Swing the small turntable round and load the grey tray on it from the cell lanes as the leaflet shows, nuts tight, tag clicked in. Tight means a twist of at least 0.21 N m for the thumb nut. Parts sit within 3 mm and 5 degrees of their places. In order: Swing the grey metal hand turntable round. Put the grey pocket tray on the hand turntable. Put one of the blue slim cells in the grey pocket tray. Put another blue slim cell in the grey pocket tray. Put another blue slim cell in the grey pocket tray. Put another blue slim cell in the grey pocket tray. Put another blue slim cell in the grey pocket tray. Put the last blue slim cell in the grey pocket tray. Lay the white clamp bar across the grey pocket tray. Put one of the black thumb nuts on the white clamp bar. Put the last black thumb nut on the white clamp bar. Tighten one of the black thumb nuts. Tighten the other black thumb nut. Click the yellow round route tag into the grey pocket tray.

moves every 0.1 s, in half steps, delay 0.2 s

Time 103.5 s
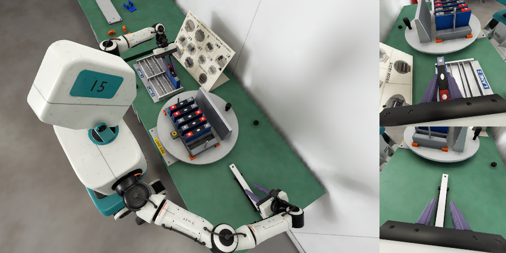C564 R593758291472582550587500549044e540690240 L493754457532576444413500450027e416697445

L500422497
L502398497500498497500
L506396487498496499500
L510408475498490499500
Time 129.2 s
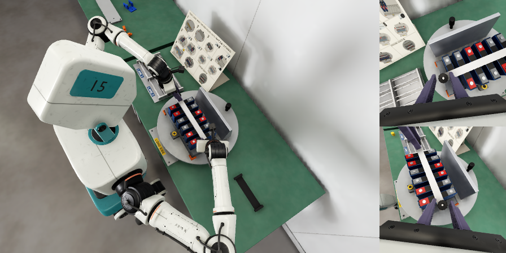C564 R537730343500590544600500499042e535665238 L503731405528596507526500403043e420660439

R501506496466500500500 L496504499494500530500
R501504496466500500500 L496504499493500524500
R500502497467500499500 L498502499493500520500
R500502497471500499500 L499502502497500515500
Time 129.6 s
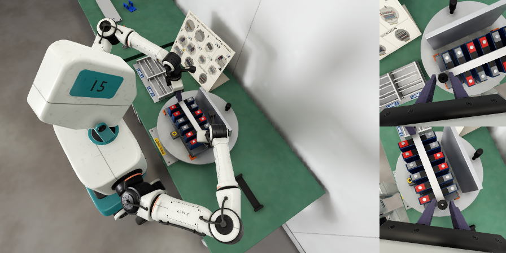C564 R538731342500598519600500499042e538655254 L502732405507600502526500403043e429660436

R500502497477500501500 L500502500499494509500
R500502497486500500500 L498502499500454503500
R500500497491492499500 L498500499500412500500
R500500497496460499500 L500498500501394498500
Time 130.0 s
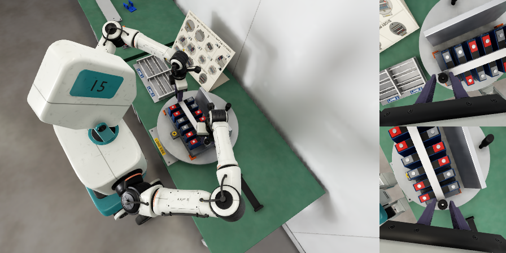C564 R537732341500600502600500499042e538651266 L502732405499600500539500408043e433661434

R500500500500424500500e506512502 L502500501500392500500e498476489
R502502501500406500500 L500500500500392500500
R500500500500404500500 L500498500502390501500
R500500500500404500500e507516497 L500500500502390501500
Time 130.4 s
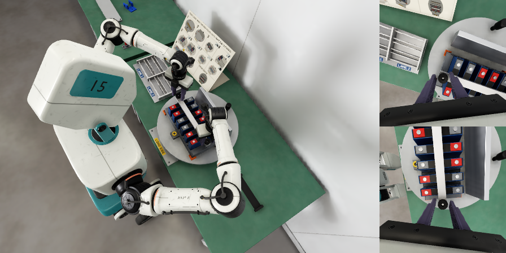C564 R537732341500600500589500545042e539653267 L502732405500600500594500465043e432656432

R500500500500404500500 L500500500500398500500
R500500500500404500500 L500500500500436500500
R500500500500404500500e507514497
R500500500500404500500
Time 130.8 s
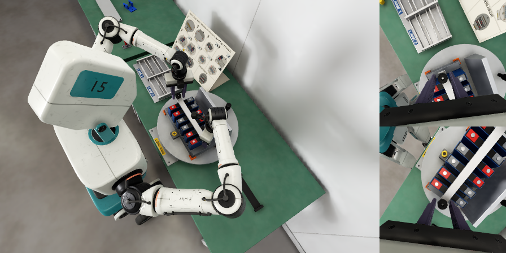C564 R537731341500600500537500593042e541658266 L502732405500600500595500532043e432653430

R500500500500404500500
R500502500500404500500e504512501 L500500500500500500500
R500502500500404500500 L500500500
R500500500500404500500
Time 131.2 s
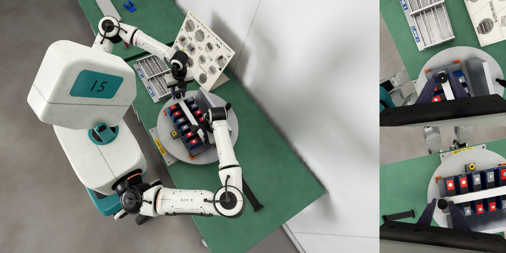C564 R537732341500600500465500594042e542660266 L502732405499600500594501533043e432653430

R500500500500410500500
R500500500500444500500e502504501
R500500500500480500500
hold
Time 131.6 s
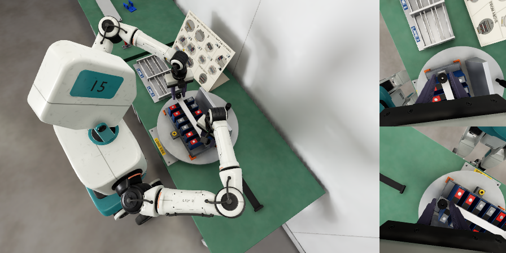C564 R537732341500600500418500558042e543663266 L502732405499600500594501533043e432653430

hold
hold
L498500499
R501500498498500499483 L497500500501500498483
hold
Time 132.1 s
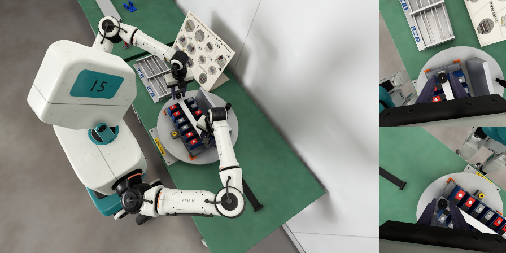C564 R537732341500600500418500557042e543663266 L502732405499600500594501533043e432653430

hold
R500502500
hold
hold
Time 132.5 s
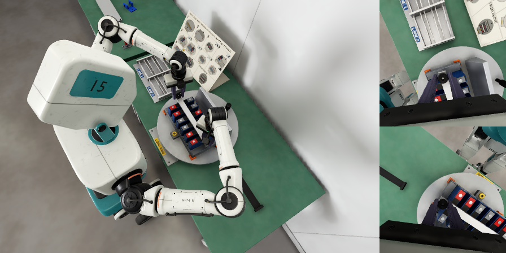C564 R538732341500600500417500556029e543663266 L502732405500600500594500533029e432652430

R500502500500508500494 L498500499500508500500
R500502500500544500500 L498500499500544500494
R500502500500582500500 L498500499499580502500
R500502500500600500500e493482503 L498500499499598502500
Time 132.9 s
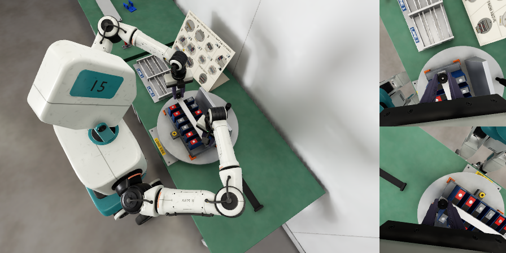C564 R538732341500600500426500567029e543662266 L502732405500600501598499520029e432653431

R500502500500606500500 L498500499500604500500
R500502500500606500500 L498500499500604500500
R500502500500604500500e494484501 L498500499499604502500e501514506
R500500500500606500500 L496500499499604502500
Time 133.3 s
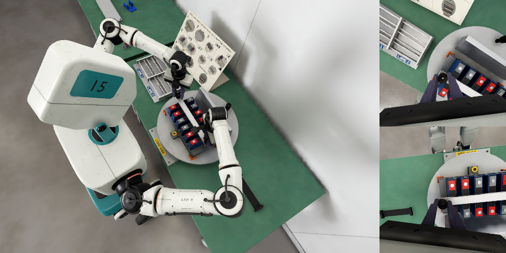C564 R538732341500600500494500600029e542659266 L502732405501600500585500448029e432658433

R500500500500606500500 L496500499500604500500
R500500500500604500500e492482501 L496500499502604501500
R500500500498604499500 L496500499502604501500
R500500500498604499500 L494498501500604503500
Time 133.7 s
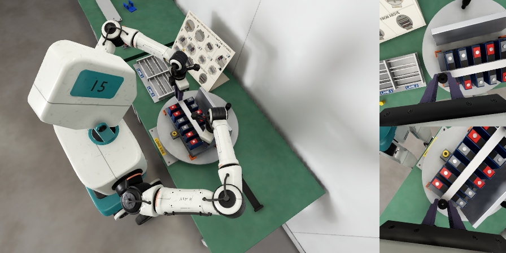C564 R538732341500600500566500575029e540655266 L502732405501600500524500403029e432661434

R500500500500604500500e490480503 L496498502500604503500
R500500500500604500500 L496498502502602501500
R500500500500604500500 L496498502500602500500e500508503
R500500500498604499500 L496498502502604501500
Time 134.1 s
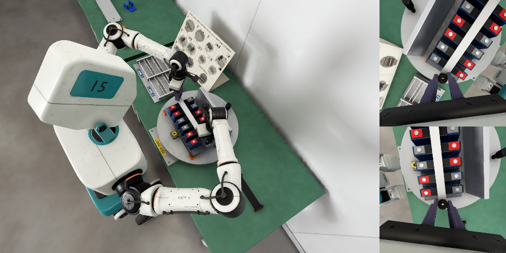C564 R537732341500600500600500506029e538651267 L502732404501600500450500413029e433665436

R500500500498604499500e485474507 L495498504502604501500
R500500500500604500500 L497498505502604501500
R500500500500604497500e494490501 L497498505502604501500
R500500500498604499500 L498498503502604501500
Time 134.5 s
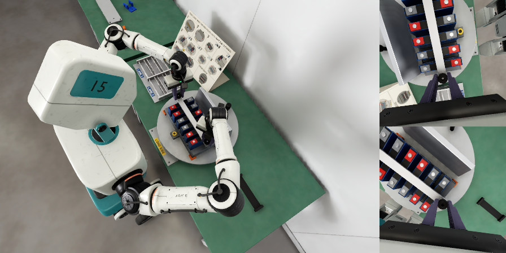C564 R537732341500600500575500434029e535647268 L502732404501600500404501473029e433667436

R500500500500604500500e501502498 L498498503502602501500
R500500500500604500500 L499498504500602500500
R500500500500606500500e502500501 L499498504502604501500e498506499
R500500500498606499500e502502501 L499498504503604500500
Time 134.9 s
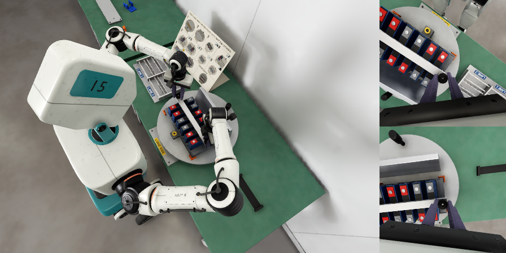C564 R537732341500600500506500400029e535646268 L502732404500600499412500548029e434670437

R500500500498604499500 L499498504501602498500
R500500500498604499500e499498502 L500498503500602500500
R500500500500596500512 L500498503500596500512
R500500500500560500500 L500498503501560498500
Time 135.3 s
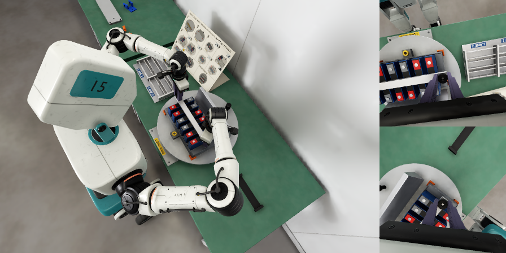C564 R537732341500600500433500426029e535646268 L501732404500600500471500596029e434672437

L500498503501520498500
R500500500500504500500
L500498500500500500500
hold
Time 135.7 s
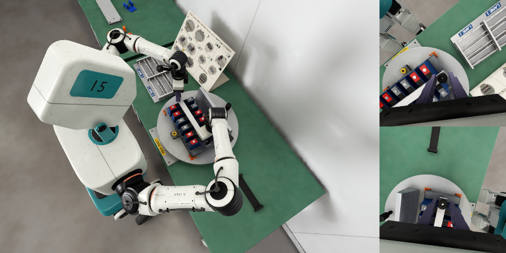C564 R537732341500600500416500446041e534645268 L501732405500600500497500600041e434673437

R500498500500492500500 L501500498500492500500
R500498500500454500500 L501500498500454500500
R500500500500412500500 L500500500500412500500e500488497
R500502500500392500500 L500500500500394500500
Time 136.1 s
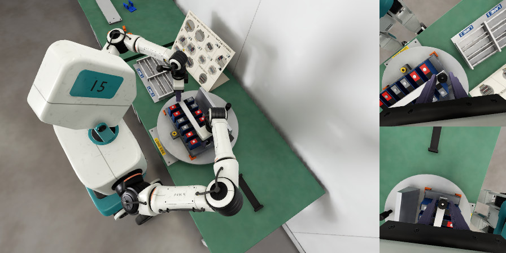C564 R537732341500600500424500435041e535646268 L502732405500600500483500599041e434673437

R500500500500390500500 L500500500500390500500
R500500500500390500500 L500500500500390500500
R500500500500390500500e510516500 L500500500500390500500e497484498
R500500500500390500500 L500500500498390499500
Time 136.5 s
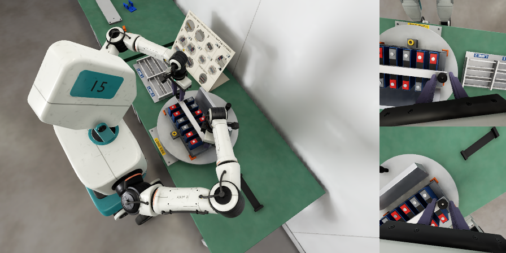C564 R537732341500600500496500400041e538652267 L502732405500600501417500555041e434670437

R500500500500390500500 L500500500498390499500
R500502500500390500500 L500502500500390500500
R500500500500390500500e506516499 L500500500500390500500e498484496
R500500500500390500500 L500500500500390500500
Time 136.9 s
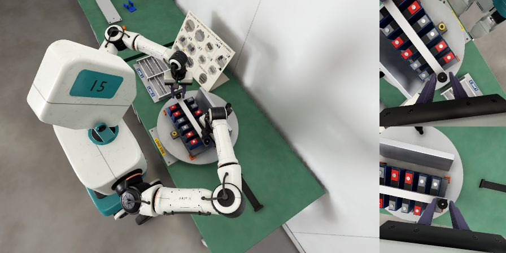C564 R537732341500600500571500430041e540656266 L502732405500600500403500476041e433668436

R500500500500390500500 L500498500498390499500
R500502500499390502500e507516500 L500500500498390499500
R500500500499390502500 L500500500500390500500
R500500500502390501500 L500500500500390500500e500480493
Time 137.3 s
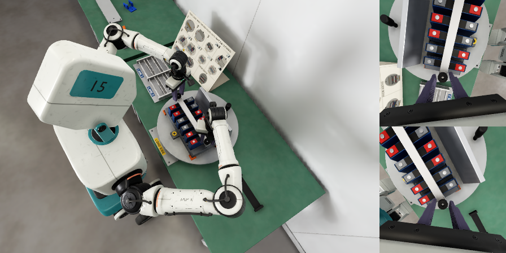C564 R537732341500600499600500505041e542660266 L502732405500600500453500412041e433665436

R500500500502390501500 L500500500500390500500
R500500500500390500500e503510502 L500500500500390500500
R500500500500390500500 L500500500500390500500
R500500500500390500500 L500498500500390500500
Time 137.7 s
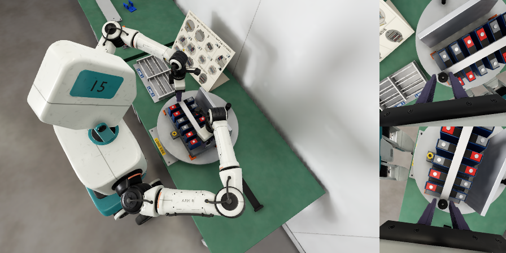C564 R537732341500600500563500577041e543663266 L502732405500600500533500406041e432661434

R500500500500390500500 L500500500500390500500e499478492
R500500500500390500500 L500500500500390500500
R500500500500390500500e502508501 L500500500500390500500
R500502500500390500500 L498500499500390500500
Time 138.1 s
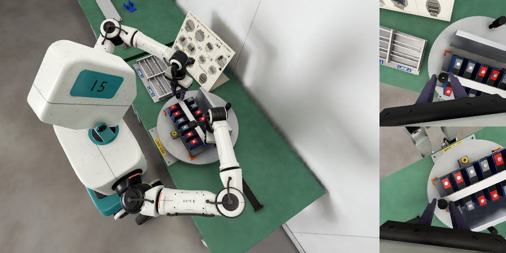C564 R537732341500600500485500599041e544666266 L502732405500600500592500461041e432657433

R500500500500390500500 L500500500500390500500
R500500500500390500500 L500500500500390500500e500474486
R500500500500398500500 L500500500500396500500
R500500500500436500500 L500500500500436500500
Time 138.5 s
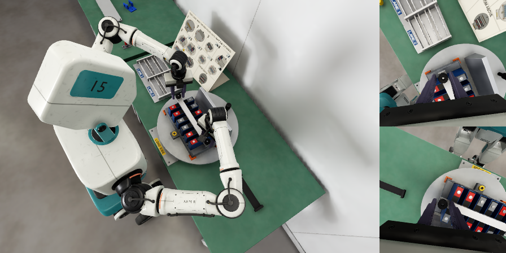C564 R537732341500600500417500556041e545669266 L502732405500600500591500542041e432652430

L500500500500478500500
R500500500498496499500 L500500500
R500500500498500499484 L500500500500500500484
hold
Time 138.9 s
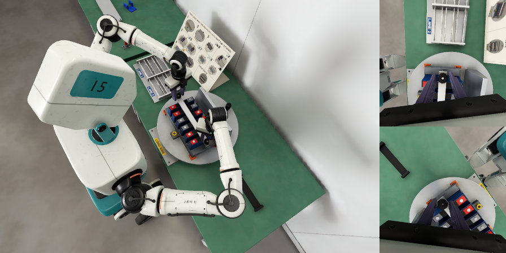C564 R537732341500600500405500530041e545670267 L502732405500600500575500566041e432650429

L500500500
hold
hold
hold
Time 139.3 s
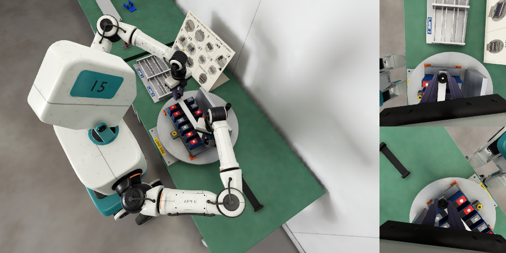C564 R537732341500600499405501530028e545670267 L502732405500600500575500566029e432650429

R500500500502500501495 L500500500500500500495
hold
R500500500500500500500
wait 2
R500500500500546500500e497488500 L500500500500546500500
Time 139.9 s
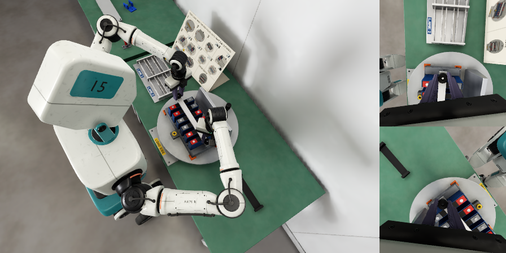C564 R537732341500600500405500530028e545670267 L502732405500600500575500566029e432650429

R500500500500592500500 L500500500500594500500
R500500500500608500500 L500500500500610500500
R500500500500610500500e496484499 L498500499500610500500
R500500500500610500500 L498500499500610500500
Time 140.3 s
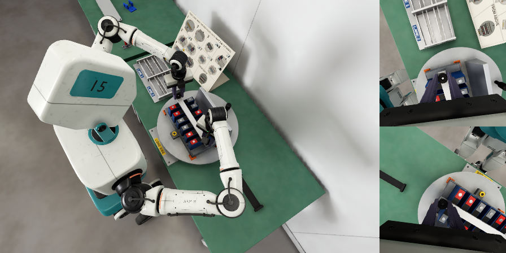C564 R537732341500600500434500575028e545668266 L502732405500600500598500517029e432654431

R500500500500610500500 L498500499500610500500
R500500500500610500500 L498500499500610500500
R500498500500610500500e494484501 L498498499500610500500e501514506
R500498500498612499500 L497498500500610500500
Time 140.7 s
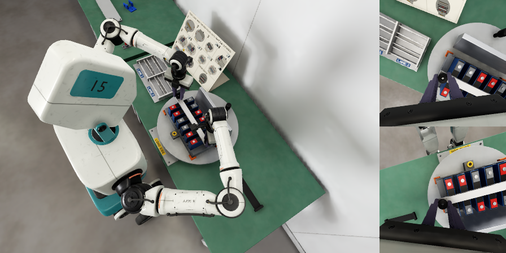C564 R538732341500600500511500599028e544666266 L502732405501600500579500439029e432659434

R500498500498612499500 L496498499500610500500
R500498500500610500500 L496498499502610501500
R500498500500610500500e493480500 L496498499502610501500
R500498500498610499500 L496498502499610502500
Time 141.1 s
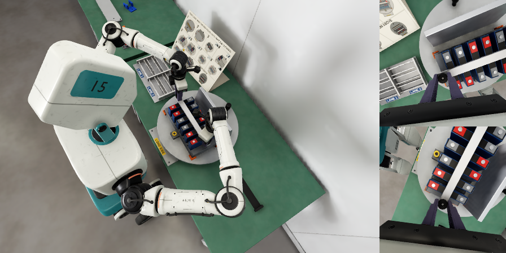C564 R538732341500600500581500558028e543663266 L502732405501600500509500400029e433662435

R500498500498610499500 L496498502500610503500e499510504
R500498500500610500500 L496498502502610501500
R500498500501610498500 L496498502502612501500
R500498500500610497500 L498498503502612501500
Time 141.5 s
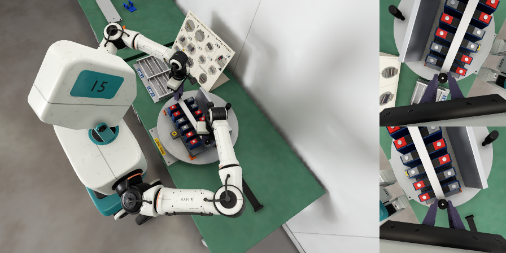C564 R537732341500600500598500480028e541659266 L502732404500600500432500427029e433666436

R500498500498610499500e490476503 L498498503500610500500e500508503
R500498500500610500500 L498498503500610500500
R500498500498610499500 L498498503501610498500
R500498500498610499500 L497498500502610501500
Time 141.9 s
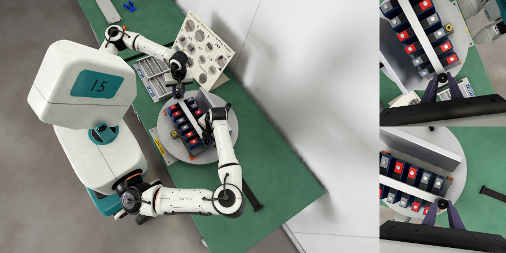C564 R537732341500600500551500414028e540655266 L502732405500600499400500501028e433668437

R500498500498612499500e487474505 L497498500502610501500
R500498500500612497500 L497498500500610500500
R500498500500610497500 L497498500500610500500e503504500
R500498500500610500500 L497498500500610500500
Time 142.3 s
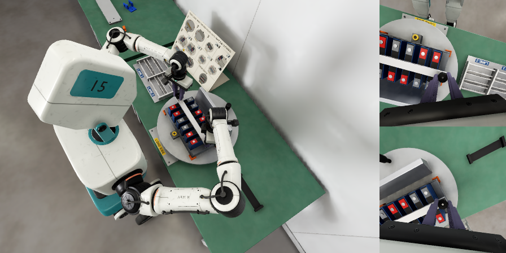C564 R537732341500600500470500405028e537650267 L502732405500600500434500575028e434672437

R500498500500602500513 L497498500500602500514
R500498500498564499500 L497498500502564501500
L496498502502524501500
R500498500500504500500
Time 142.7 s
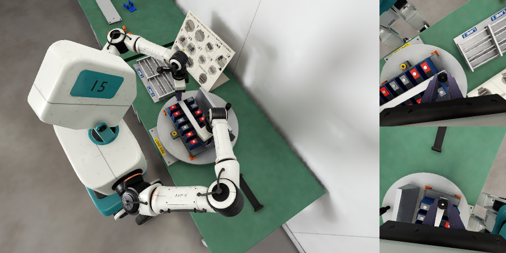C564 R537732341500600500416500445029e535646268 L502732404500600500496500600028e434673437

hold
hold
R498500499500490500500 L501500498500492500500
R498500499500452500500 L501500498500452500500
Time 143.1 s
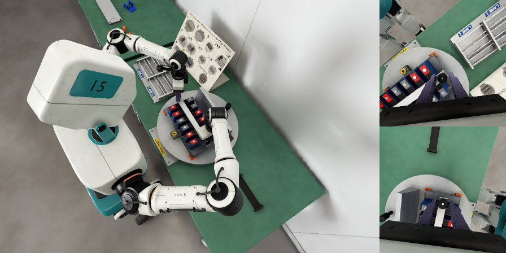C564 R538732341500600500415500447041e535646268 L501732405500600500498500600042e434673437

R500500500500412500500e508514496 L500500500500412500500
R500500500500394500500 L500500500500394500500
R500500500500390500500 L500500500500390500500e497484498
R500500500500390500500 L500500500500390500500
